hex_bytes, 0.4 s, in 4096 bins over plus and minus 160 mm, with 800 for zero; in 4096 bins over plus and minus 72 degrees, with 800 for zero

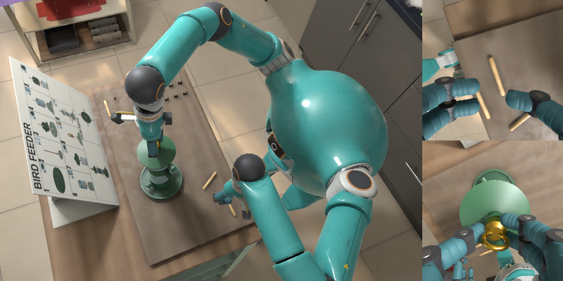R -87 755 387, 1 100 -1, -5 1 100, 15, tips 0 -16 146, 12 16 146, -12 17 146. L 134 934 302, 0 100 0, -100 0 -8, 24, tips 0 21 130, 12 -20 130, -12 -20 131. Base. Camera 1019, 6 88 47, 100 -7 0

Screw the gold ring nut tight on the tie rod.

7EE8028058037FC368C9C80079180780086580D80086280B800800800800800800CE8800800800800800800800800800800800800
